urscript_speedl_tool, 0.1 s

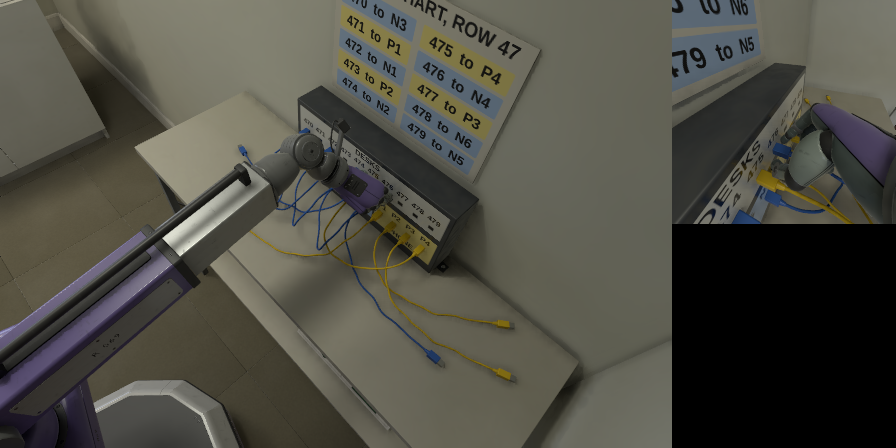R 137 711 577, 40 79 47, 75 1 -66, 10, tips 13 28 121, 15 72 123, 7 34 77, -8 29 69, -17 31 62. Base. Camera 873, 4 82 56, 100 -5 0

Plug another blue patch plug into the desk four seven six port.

speedl(in_tool([-0.006, 0.019, -0.003, 0.00, 0.00, 0.00]), a=5)
rq_move(225)
set_thumb([0.013, -0.008, 0.002])
set_index([0.010, -0.001, -0.001])
set_middle([0.000, 0.000, 0.000])
set_ring([-0.003, 0.002, 0.012])
set_little([0.000, 0.000, 0.000])
set_base([-0.003, -0.001, 0.00])
